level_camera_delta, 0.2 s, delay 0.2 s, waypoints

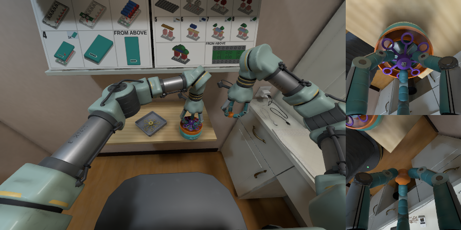R 272 372 393, 1 100 -1, 96 0 26, 23, tips 0 -20 145, 16 9 145, -18 10 145. L 96 444 410, 0 100 0, 31 0 95, 37, tips 0 27 146, 23 -13 146, -22 -12 146. Base. Head -3 44. Camera 532, 0 70 72, 100 0 0

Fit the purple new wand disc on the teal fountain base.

R500500500501500499485t499513494i483491490m519490489 L500501500500499500511t500505500i501499500m495496501 B500500500
